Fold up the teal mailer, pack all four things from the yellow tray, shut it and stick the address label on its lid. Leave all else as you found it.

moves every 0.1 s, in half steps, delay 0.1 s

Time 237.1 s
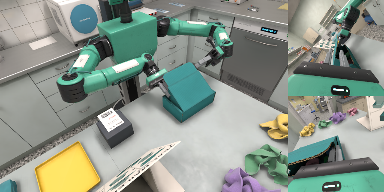C543 R519633389549539422413512452002e420597375 L556617425417501445472585543024e619628546

L479496493
L476496492
L474496492
L474498492498498500500
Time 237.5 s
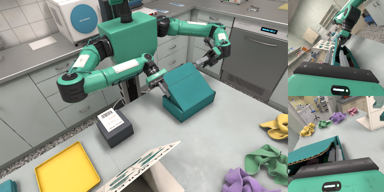C543 R519633389549539422413512452002e420597375 L551617423417501445472586543024e619629544

L477498494
L483498495
hold
hold
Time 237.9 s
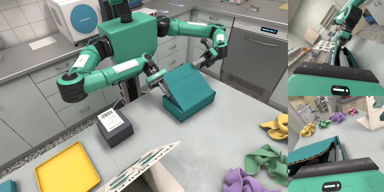C543 R519633389549539422413512452002e420597375 L547617422417500444471586543024e619629541

L498498502500500500476
hold
L498498500
hold
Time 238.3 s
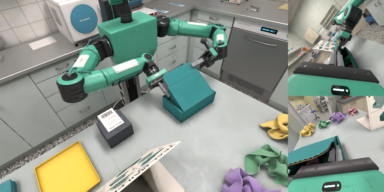C543 R519633389549539422413512452002e420597375 L547617422417500444471586543002e619629541

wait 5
L498498498
hold
hold
hold
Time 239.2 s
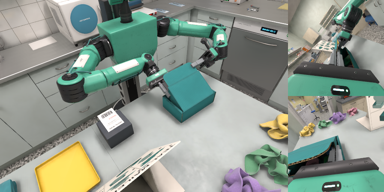C543 R519633389549539422413512452002e420597375 L547617422417500444471586543002e619629541

R496500501500500500518
R494500501
R487494510
R481488521
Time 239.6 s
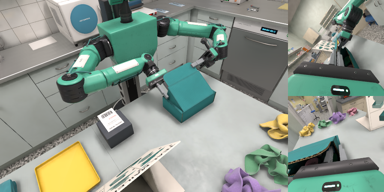C543 R518633389549539422413512452020e420597375 L547617421417500444471586543002e619629541

R470480529502500502500
R460476529507498503496
R451478508511498506500e446482503
R451484486516498512492e426480506
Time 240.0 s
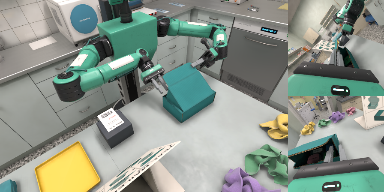C543 R511629394549543424414512451016e417595375 L547617421417500444471586543002e619629541

R469480481521498517500
R490472485526496520497
R506464487528496522500
R512464486528496522500
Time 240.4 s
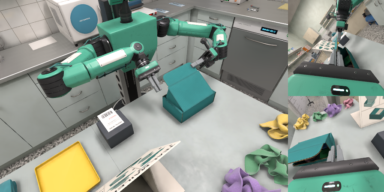C543 R506624391544561433413509451006e405590376 L547617421417500444471586543002e619629541

R511466482528496522500
R511472480529496520494
R513482482529496520500e514486502
R518492485527494520500e527490502
